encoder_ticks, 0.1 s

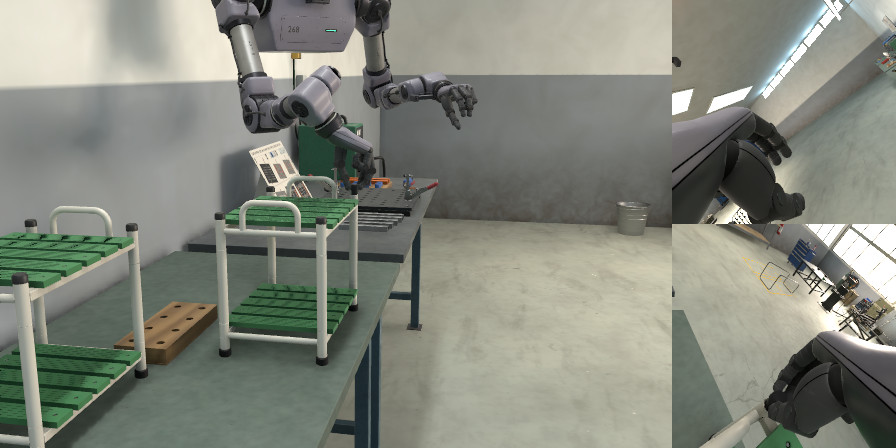R joints 21 -1 91 37 -98 -65, 517 -154 306, 1 3 -100, 25 97 4, 11, tips 16 33 124, 22 60 126, 5 58 125, -12 43 56, -28 40 51. L joints -36 26 137 9 -22 8, 394 280 431, 63 -11 -77, -74 24 -63, 43, tips 15 -18 124, 23 -76 126, 5 -75 126, -11 -40 66, -27 -38 60. Torso joints 758. Base. Camera 1829 -1043 556, -82 53 -21, 54 84 0
2283,2036,3078,2467,938,1303,11,16,33,124,22,60,126,5,58,125,-12,43,56,-28,40,51,1643,2339,3603,2150,1800,2140,43,15,-18,124,23,-76,126,5,-75,126,-11,-40,66,-27,-38,60,758,0,0,2048

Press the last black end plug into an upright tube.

2280,2034,3072,2459,943,1297,1,21,72,103,20,36,115,5,37,113,-12,43,56,-28,40,51,1641,2341,3604,2147,1800,2145,43,15,-18,124,23,-76,126,5,-75,126,-12,-40,65,-27,-38,59,757,0,0,2048
